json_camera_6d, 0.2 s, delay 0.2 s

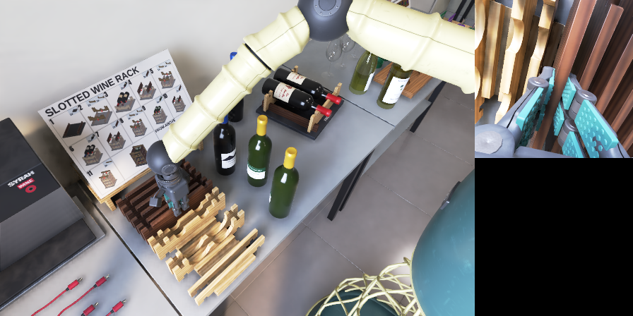R -177 145 937, 0 63 77, -70 -55 46, 12. Base. Camera 1708, 0 -63 -77
{"arm": {"position": [-0.177, 0.145, 0.937], "rotation": [-0.717, 0.542, -0.438, -0.697, -0.553, 0.456], "gripper": 0.012}, "base": [0.000, 0.000, 0.000]}

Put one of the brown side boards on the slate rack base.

{"arm": {"position": [-0.172, 0.091, 0.873], "rotation": [-0.726, 0.534, -0.434, -0.688, -0.561, 0.460], "gripper": 0.000}, "base": [0.000, 0.000, 0.000]}
